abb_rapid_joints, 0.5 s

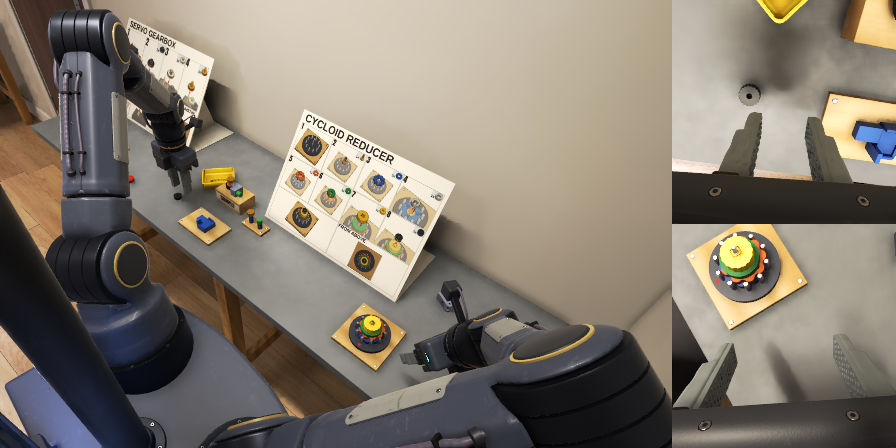R joints 28 29 18 115 1 29 -85, 433 -193 103, 16 45 -88, 94 -35 0, 79. L joints 34 31 -18 92 -6 44 -34, 361 541 70, 0 -1 -100, 19 -98 1, 35. Torso joints 530. Base. Camera -13 -326 809, 54 47 -70, 71 -70 8
T_ROB_R: MoveAbsJ [27.8,28.8,17.7,115.5,0.6,29.2,-84.5], vmax, fine, tool0;
T_ROB_R: g_MoveTo 78.5;
T_ROB_L: MoveAbsJ [34.0,31.1,-17.6,91.6,-5.8,44.0,-33.6], vmax, fine, tool0;
T_ROB_L: g_MoveTo 35.1;
Set_torso [530.5];
Set_base [0.0,0.0,0.0];

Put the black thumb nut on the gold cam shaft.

T_ROB_L: MoveAbsJ [39.8,36.3,-15.9,85.2,-4.0,43.5,-39.0], vmax, fine, tool0;
T_ROB_L: g_MoveTo 34.1;
Set_base [0.0,-0.1,0.0];
